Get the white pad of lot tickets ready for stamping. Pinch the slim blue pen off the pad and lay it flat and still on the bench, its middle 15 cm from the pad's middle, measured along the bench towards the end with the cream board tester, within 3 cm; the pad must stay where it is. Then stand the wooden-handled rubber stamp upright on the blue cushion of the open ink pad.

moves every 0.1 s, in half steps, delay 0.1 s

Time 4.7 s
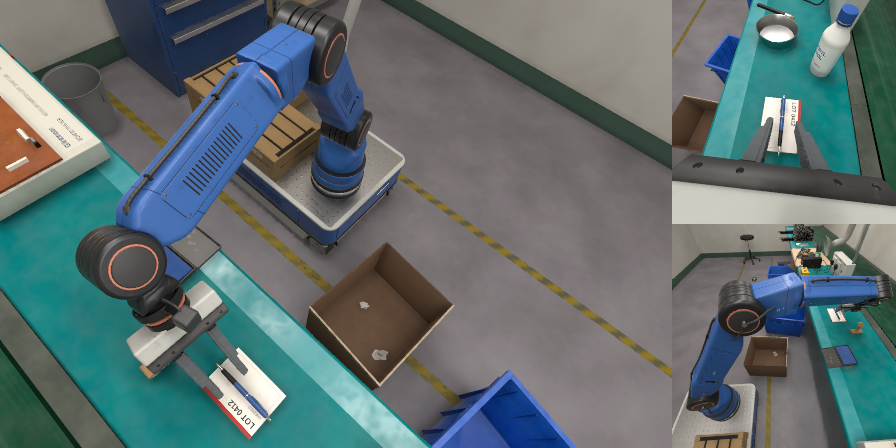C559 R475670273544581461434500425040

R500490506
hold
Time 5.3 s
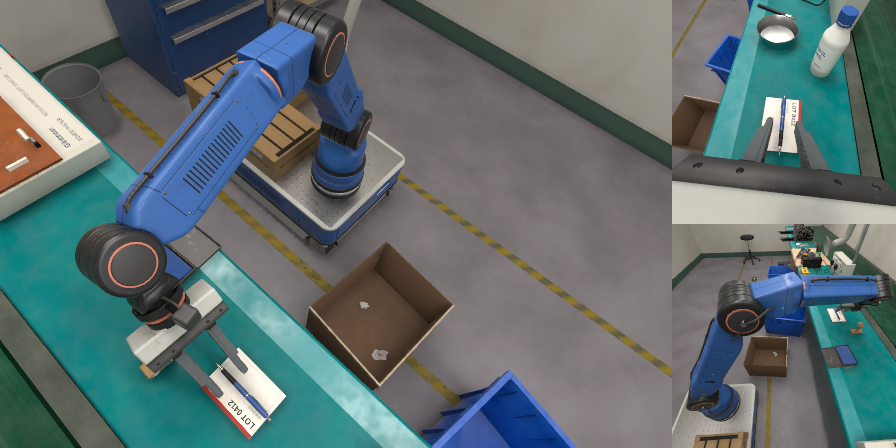C559 R475670274544581461434500425040

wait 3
R509514495500498500495
R519534488500496500491
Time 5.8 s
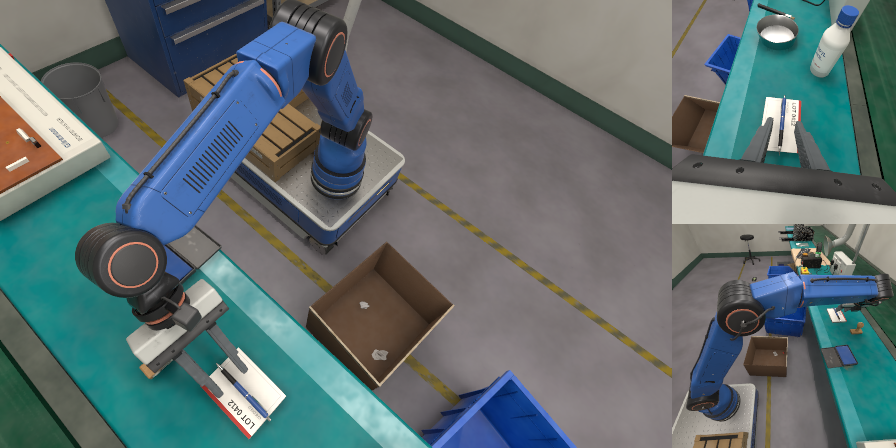C559 R475670274544581461434500425040

R523542484500494500500
R520532487497496500486
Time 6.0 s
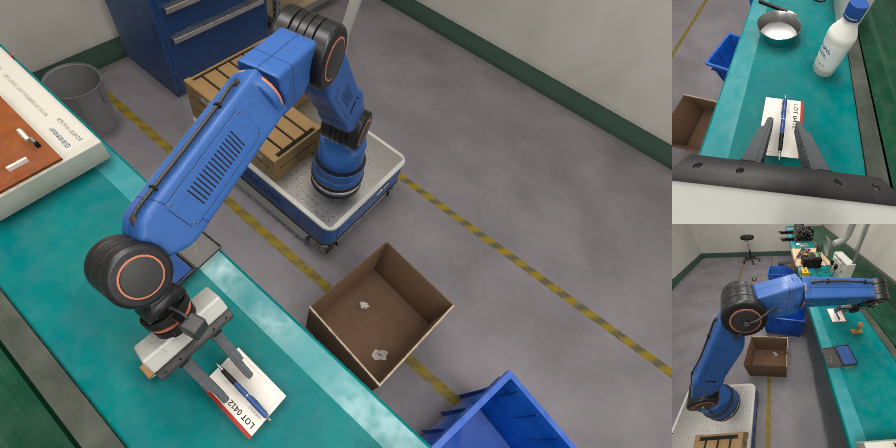C559 R478675272545581462435500424032

R514524492
R510518496
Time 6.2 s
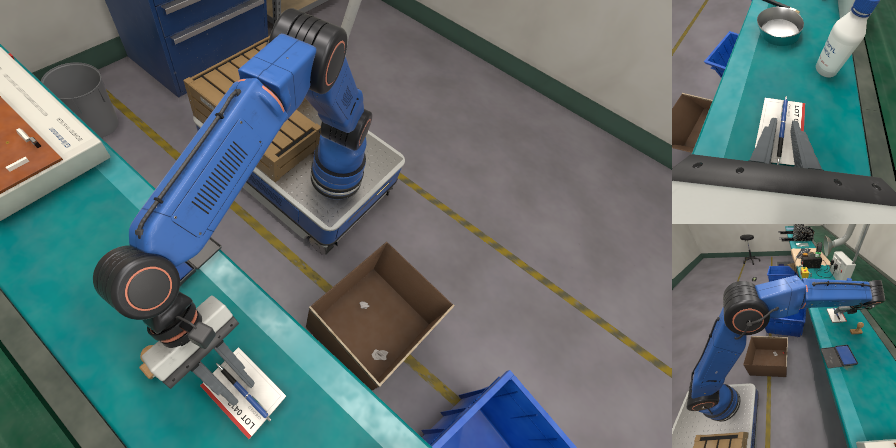C559 R480679270545581462436500423026

R506506497500500500500
hold
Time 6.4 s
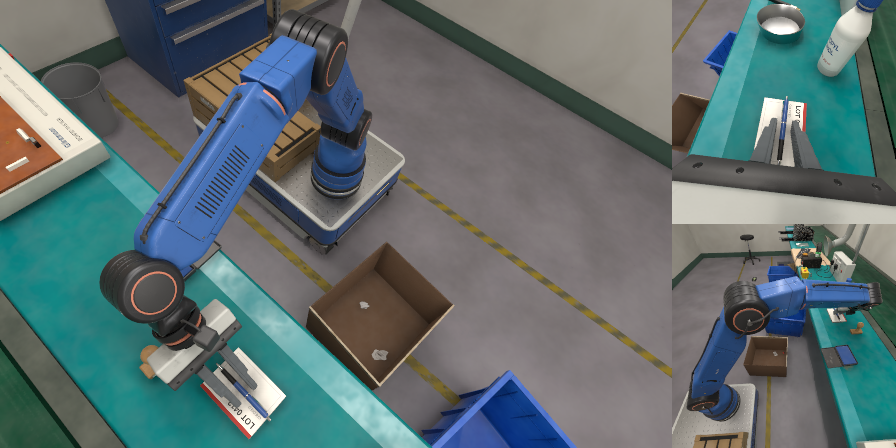C559 R481681269545581462436500423026

hold
R500496503500500500480
hold
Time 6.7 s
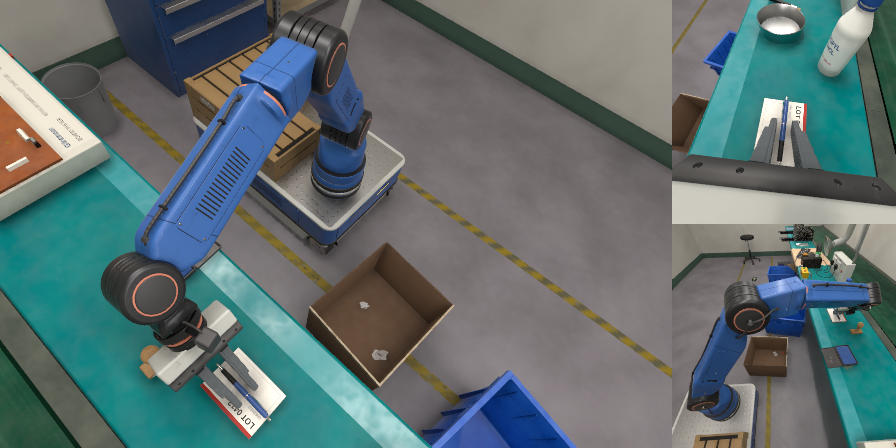C559 R481681269545581462436500423026

hold
hold
hold
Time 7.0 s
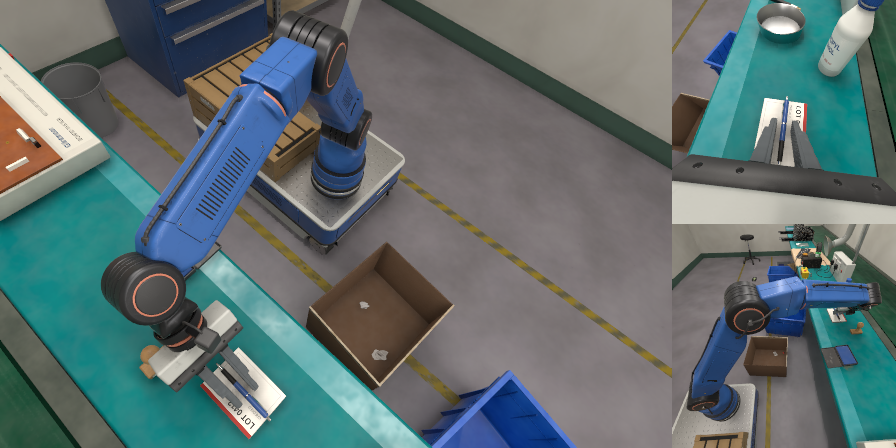C559 R481681269545581462436500423015

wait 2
R499494501500500500497
R499494501500500500497
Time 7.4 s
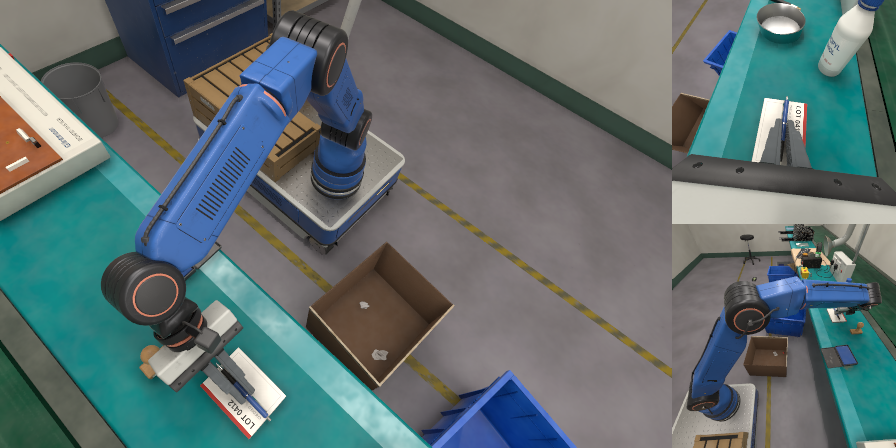C559 R481681269545581462436500423009

R500496503500500500497
R500496503500500500497
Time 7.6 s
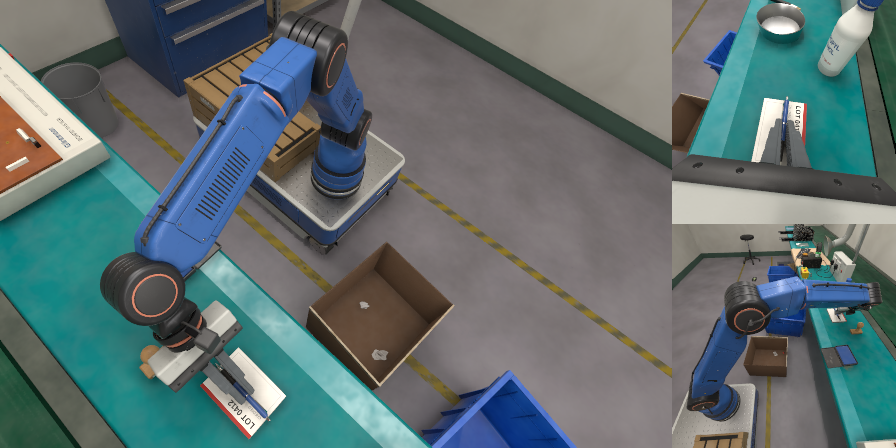C559 R481681269545581462436500423009

R500492503500500500497
R494474505500500500497
R484454515499500501497
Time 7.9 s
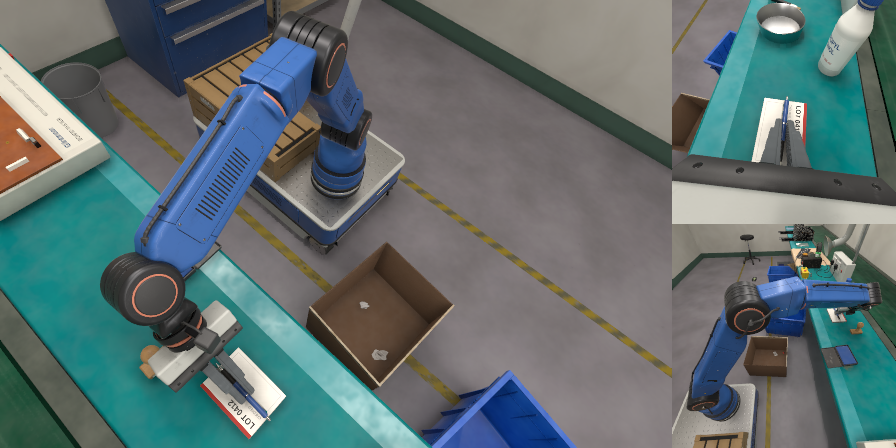C559 R481681269545581463436500423009

R462452535499500501497
R441462554500500500497
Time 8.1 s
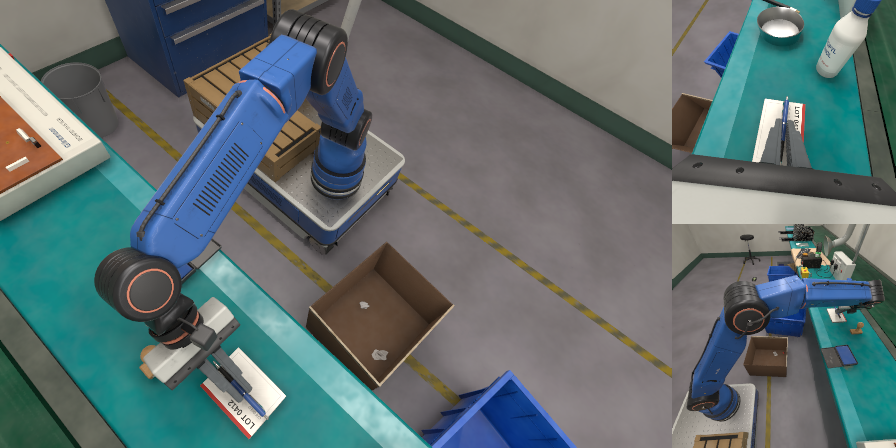C559 R479677270545581462436500423009

R425476566499500499497
R424488568500500500497
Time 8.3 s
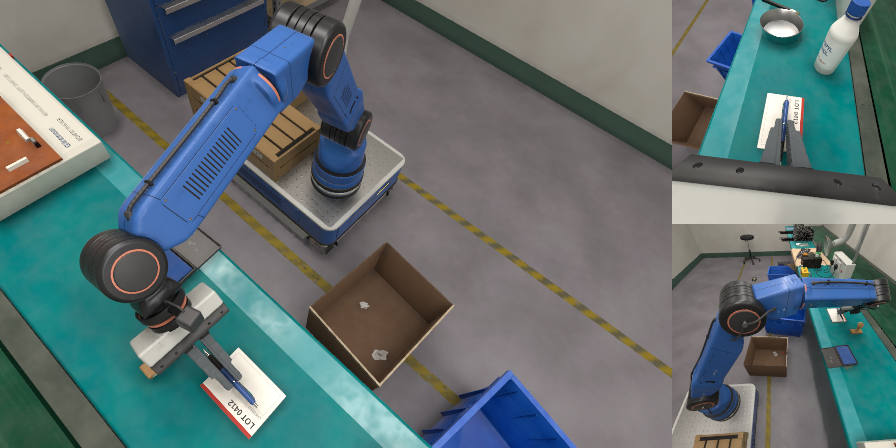C559 R473673276545581462436500423009

R428498564500498500497
R436502557500498500497
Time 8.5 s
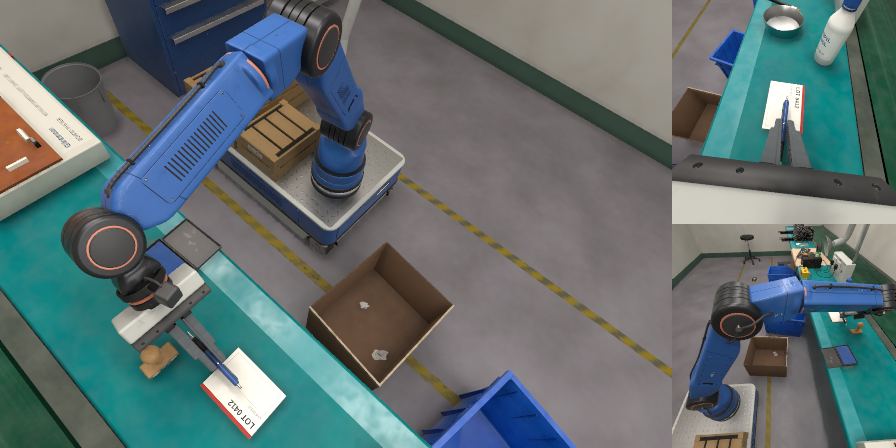C559 R466672283545581462436499423009

R446510547
R460514537
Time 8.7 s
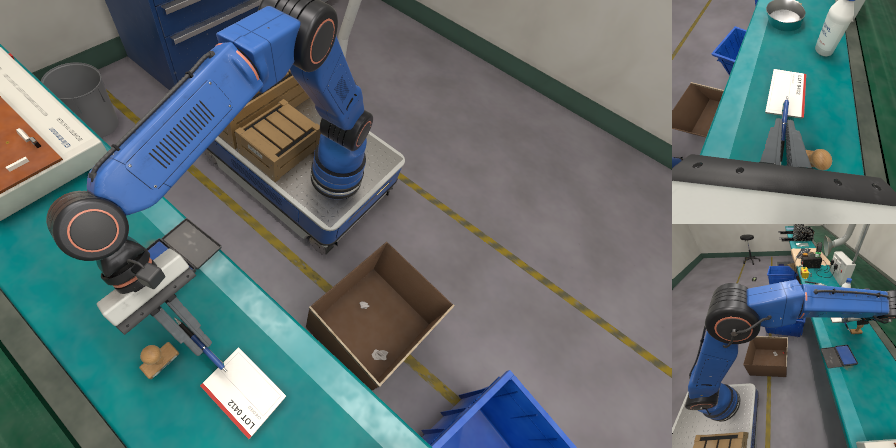C559 R459673289546580462437500423009

R476520525501500501497
R485518514501500501497
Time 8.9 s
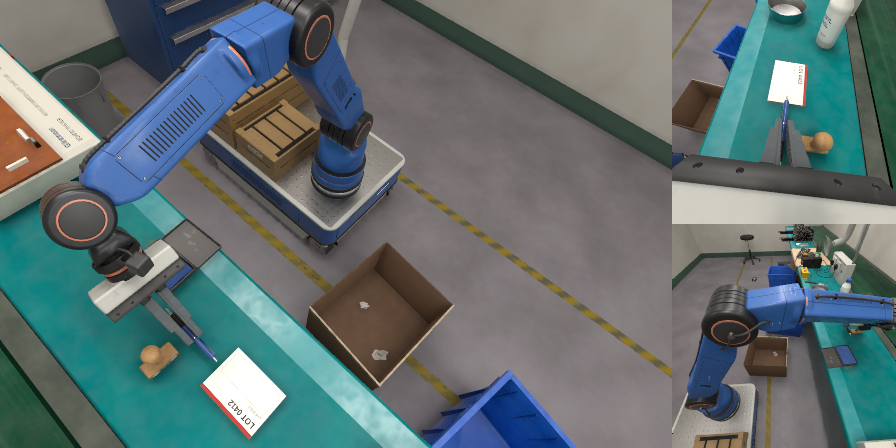C559 R455675292546580462437500423009

R494510505500500500497
R498502504500500500497
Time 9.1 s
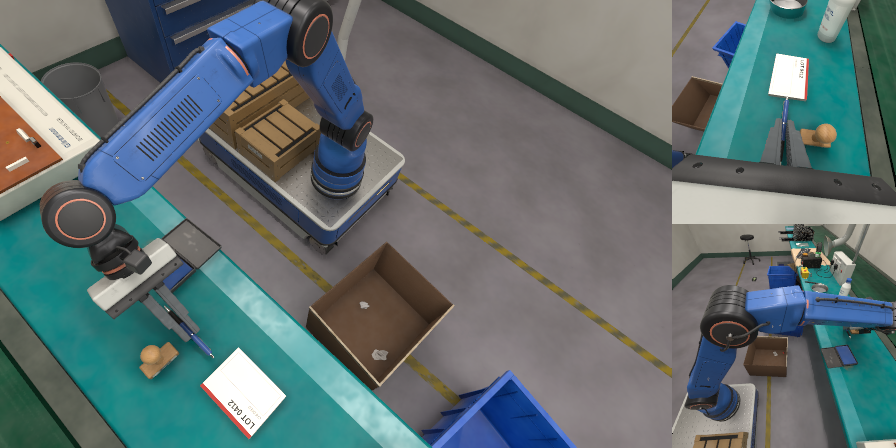C559 R453677294545581462437500423009

R500496503500500500497
R501494501500500500497
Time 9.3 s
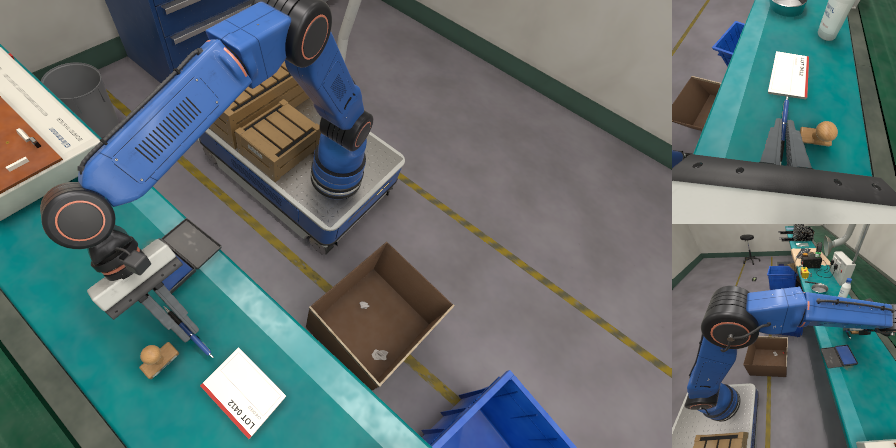C559 R453678294546581462437500423009

R501496501500500500497
R500494503500500500497
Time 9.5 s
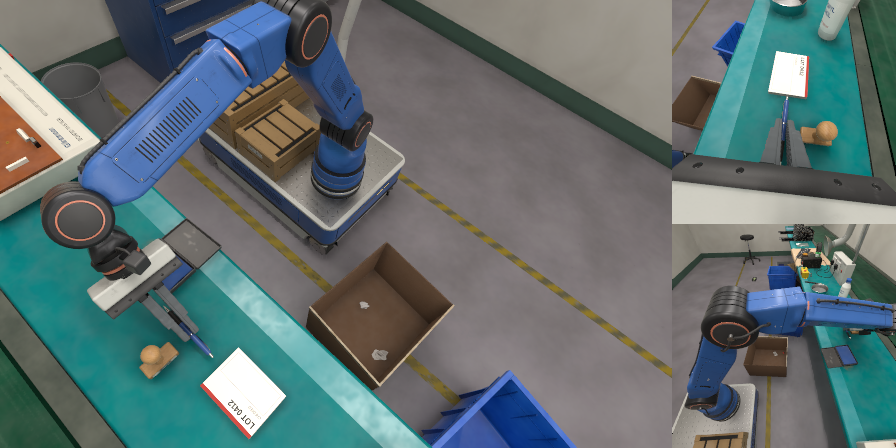C559 R453678294546581462437500423009

R500500503500500500497
R500510503500502500497
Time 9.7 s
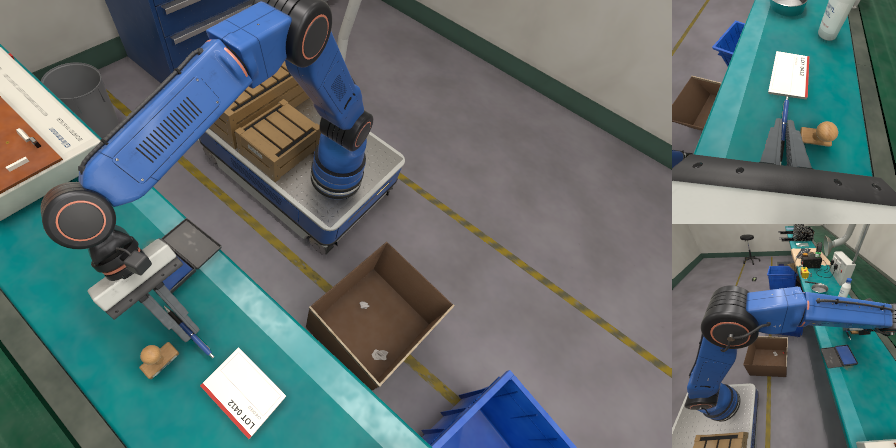C559 R453678294546581462437500423009

R500518503500502500497
R499516501500500500497
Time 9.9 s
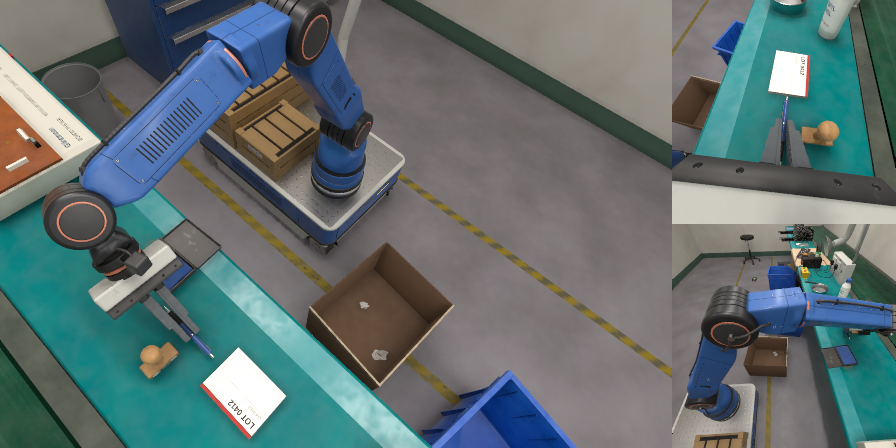C559 R453679294545581462436500423009

R499512501500500500497
R500508503
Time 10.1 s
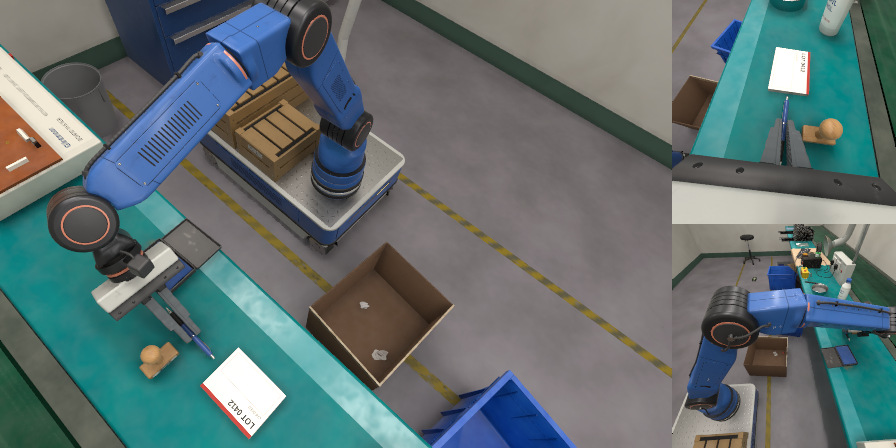C559 R453681294545581462436500423009

R500504503500500500514
hold
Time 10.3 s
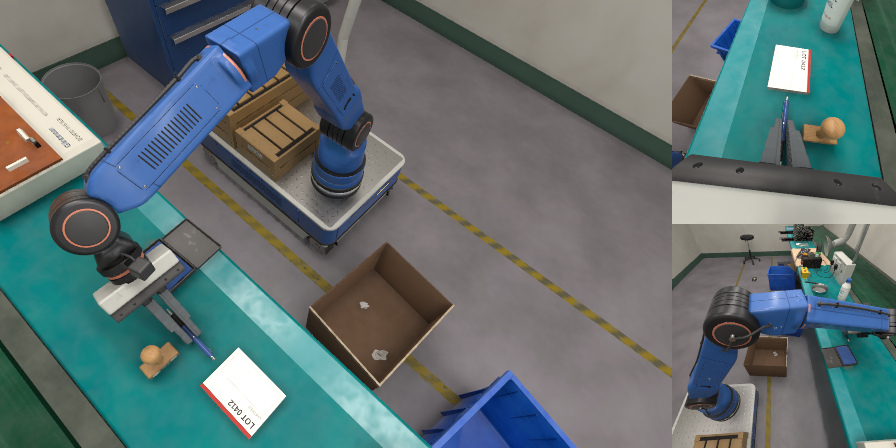C559 R453683294545581462436500423009

hold
hold
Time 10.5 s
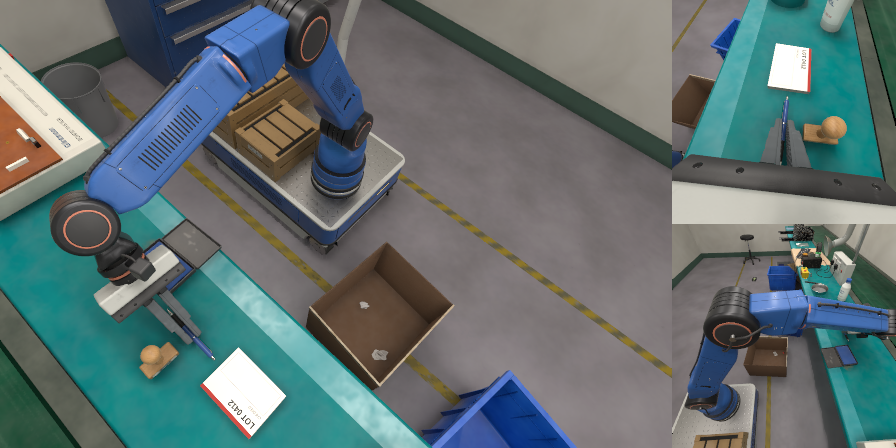C559 R453683294545581462436500423009

hold
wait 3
R501472501
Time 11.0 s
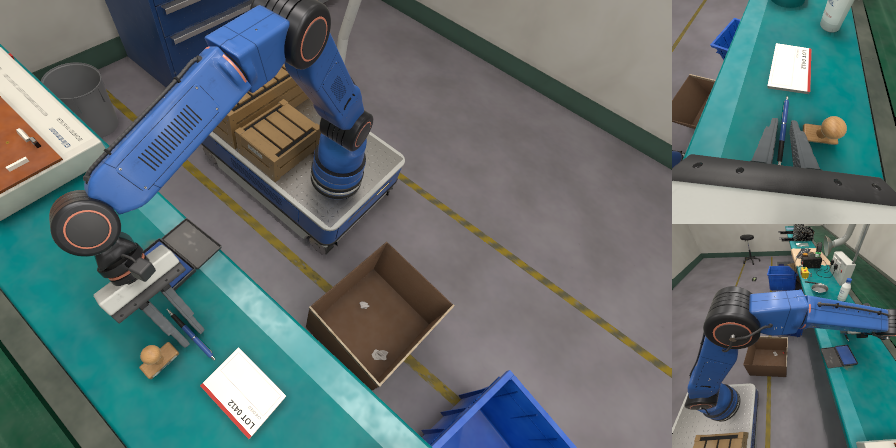C559 R453683294545581463436500423023

R501448501500502500500
R499428501500514500500
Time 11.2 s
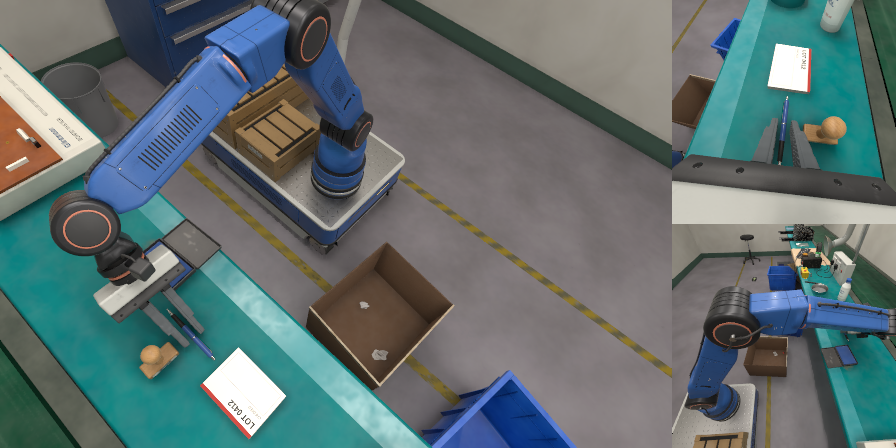C559 R453682294545581463436500423023

R496420498500526500513
R493412498499534501500
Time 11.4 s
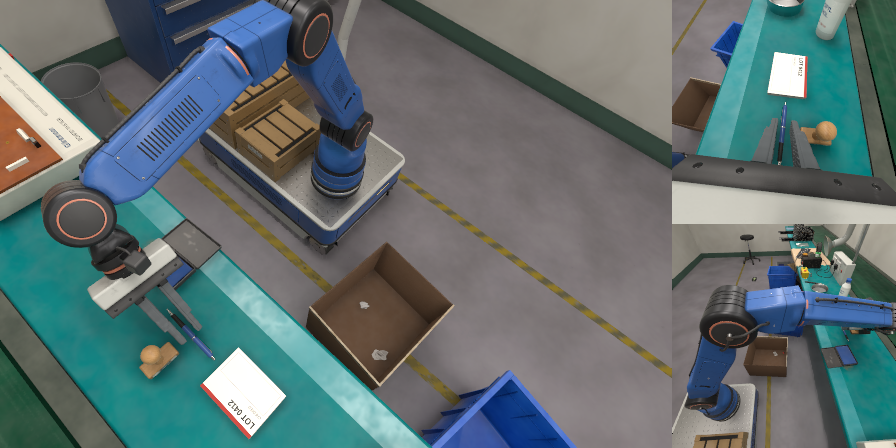C559 R453675294544581461433500426023

R490414498499536501526
R480416499500536500500
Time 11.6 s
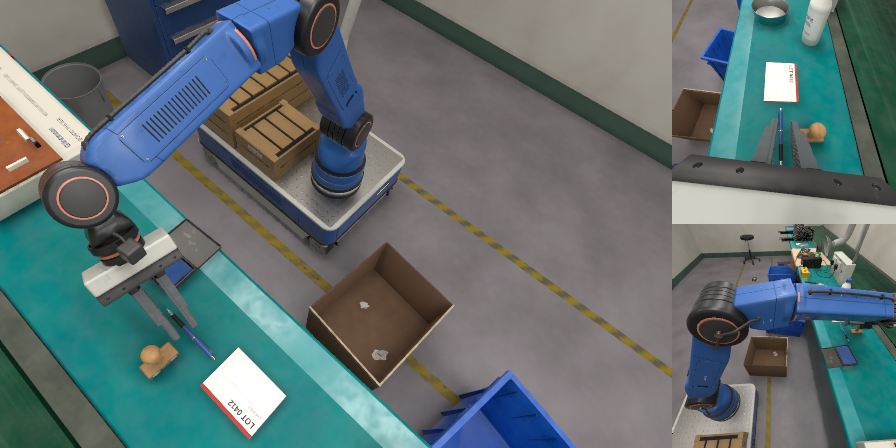C559 R452667293539581456425500434025

R472424499500534500513
R452450498500534500500
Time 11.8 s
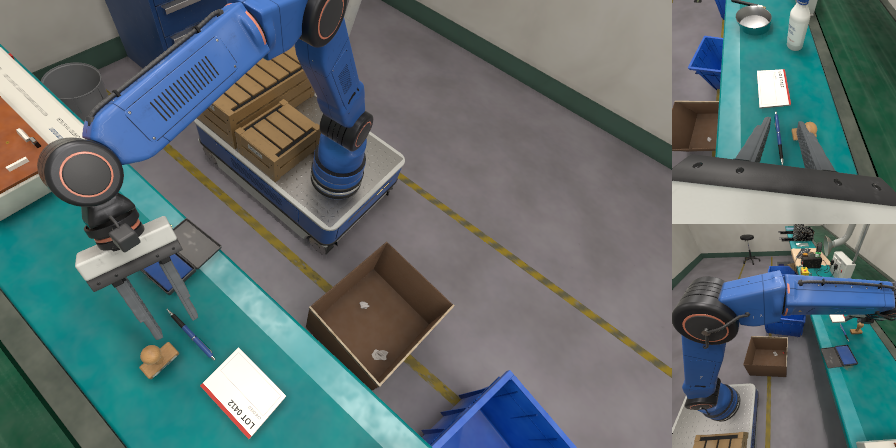C559 R450658293532581451417500445049

R441480498500532500500
R449512492499530501500
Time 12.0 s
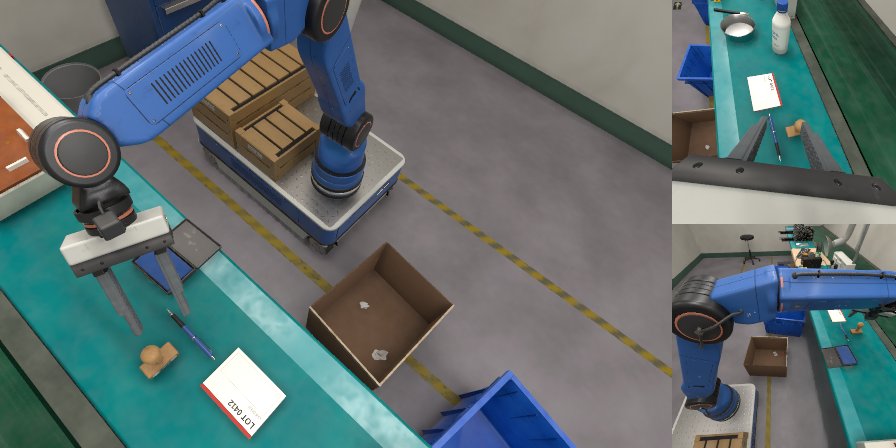C559 R446653293526581448411500455062

R471530489499524501500
R489532491499518501500
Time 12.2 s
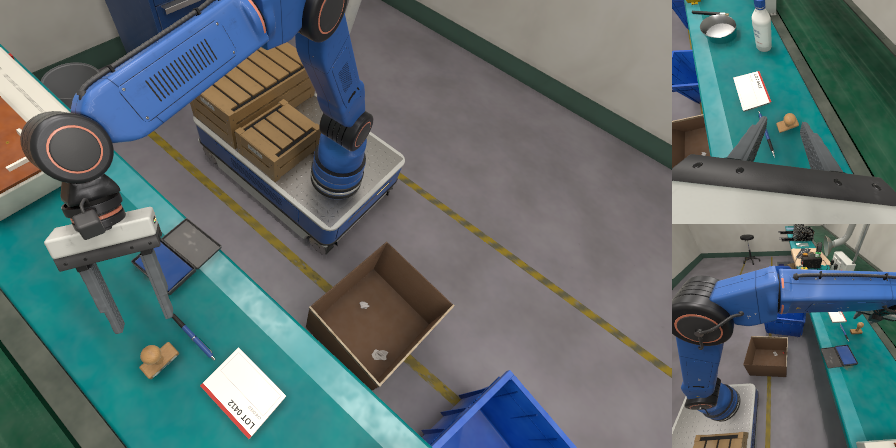C559 R440654292520581445406500465062

R495524494500514500500
R500508497
